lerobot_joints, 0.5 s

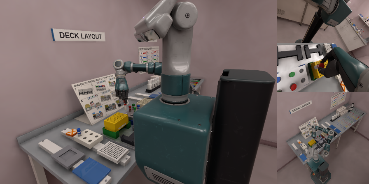R joints 116 62 -109 88 137 -104 -104, 443 -277 177, 2 0 -100, -70 72 -1, 5, tips 15 31 124, 16 58 126, 7 45 63, -10 42 56, -22 42 51. Torso joints 596. Base. Camera -66 356 489, 52 -80 -30, -84 -54 -4
{"j1.pos": 116.1, "j2.pos": 61.6, "j3.pos": -109.4, "j4.pos": 88.5, "j5.pos": 137.2, "j6.pos": -103.8, "j7.pos": -103.7, "grip.pos": 5, "thumb_x.pos": 14.8, "thumb_y.pos": 31.1, "thumb_z.pos": 124.4, "index_x.pos": 15.7, "index_y.pos": 57.9, "index_z.pos": 125.8, "middle_x.pos": 6.7, "middle_y.pos": 44.8, "middle_z.pos": 62.8, "ring_x.pos": -10.1, "ring_y.pos": 41.9, "ring_z.pos": 56.1, "little_x.pos": -21.9, "little_y.pos": 41.7, "little_z.pos": 50.6, "t1.pos": 595.9, "forward.pos": 0.0, "left.pos": 0.0, "turn_left.pos": 0.0}

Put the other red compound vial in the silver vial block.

{"j1.pos": 113.2, "j2.pos": 66.7, "j3.pos": -111.1, "j4.pos": 88.4, "j5.pos": 132.0, "j6.pos": -104.5, "j7.pos": -110.4, "grip.pos": 0, "thumb_x.pos": 16.2, "thumb_y.pos": 46.6, "thumb_z.pos": 119.4, "index_x.pos": 18.0, "index_y.pos": 42.0, "index_z.pos": 119.9, "middle_x.pos": 6.6, "middle_y.pos": 44.8, "middle_z.pos": 62.6, "ring_x.pos": -10.2, "ring_y.pos": 42.1, "ring_z.pos": 55.9, "little_x.pos": -21.5, "little_y.pos": 41.7, "little_z.pos": 50.5, "t1.pos": 595.4, "forward.pos": 0.0, "left.pos": -0.2, "turn_left.pos": 0.0}
